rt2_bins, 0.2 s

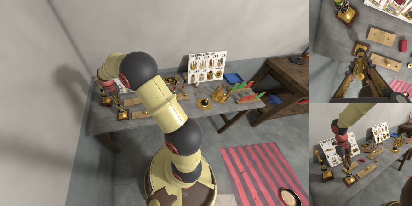R 631 138 199, 0 -1 -100, 3 -100 1, 19. Camera 42 157 916, 50 -30 -81, -50 -86 0

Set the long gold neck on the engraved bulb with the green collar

0 128 128 125 128 128 128 237
